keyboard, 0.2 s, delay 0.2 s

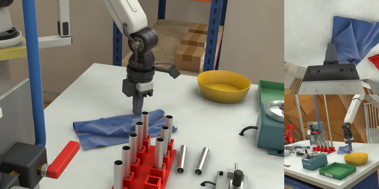R 7 457 859, -4 100 6, 54 7 -84, 0. Camera 1374, 2 43 90, 100 -4 0

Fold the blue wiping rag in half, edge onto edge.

> d1 r2 k2 l1 z32
